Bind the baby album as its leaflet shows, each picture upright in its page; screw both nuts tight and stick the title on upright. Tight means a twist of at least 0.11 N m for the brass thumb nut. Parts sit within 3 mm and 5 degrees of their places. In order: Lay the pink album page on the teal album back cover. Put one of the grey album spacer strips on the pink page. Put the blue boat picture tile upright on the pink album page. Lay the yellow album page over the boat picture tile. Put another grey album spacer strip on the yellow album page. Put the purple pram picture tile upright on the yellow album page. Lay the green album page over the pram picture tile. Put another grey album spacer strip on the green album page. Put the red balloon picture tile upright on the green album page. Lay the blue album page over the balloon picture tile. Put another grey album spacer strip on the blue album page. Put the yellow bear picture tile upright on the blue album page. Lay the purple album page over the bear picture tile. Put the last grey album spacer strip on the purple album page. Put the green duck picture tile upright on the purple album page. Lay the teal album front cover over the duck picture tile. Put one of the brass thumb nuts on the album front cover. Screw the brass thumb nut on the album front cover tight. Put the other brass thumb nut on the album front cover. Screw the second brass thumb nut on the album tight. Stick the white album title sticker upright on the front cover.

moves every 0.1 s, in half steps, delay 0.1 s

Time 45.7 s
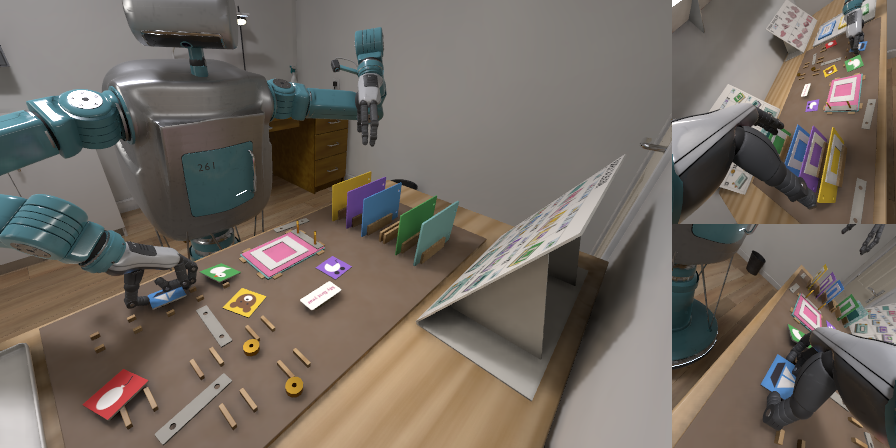C531 R426603356500600500579500562035t515512611i515581612m506544574e340547350 L521547447500600500491500600096t515512623i521394624m504394625e531545525

Ri501495496
hold
Rt500501500i500500501
Rt500505499i500500502m500500499
Rt500507499i500497502m500500497
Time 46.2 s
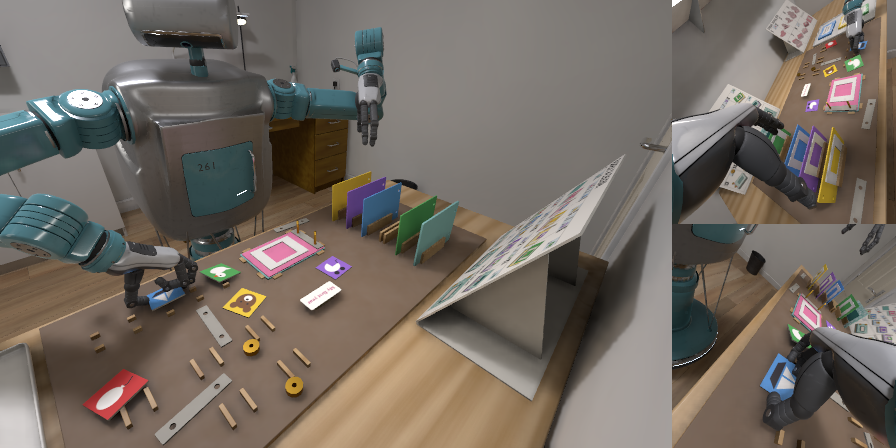C531 R426603356500600500579500562034t516512611i516579609m506544574e340547350 L521547447500600500491500600096t515512623i521394624m504394625e531545525

Rt500508499i500493499
R500498500m500500497
R500492500m500500497
R502486499m500500497
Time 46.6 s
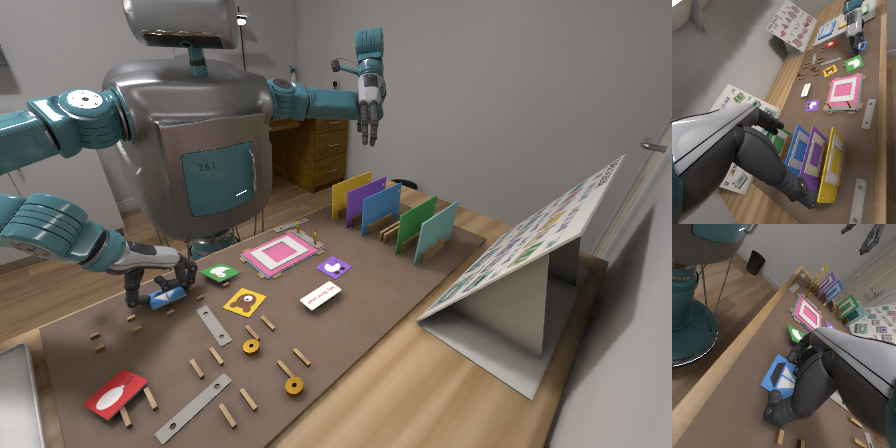C531 R426602356500600500579500562031t515515610i515579611m506544571e340547350 L521547447500600500491500600096t515512623i521394624m504394625e531545525

R502482499i501495499m500500497
R500480500m500500497
R500474500
R500476500m500500497
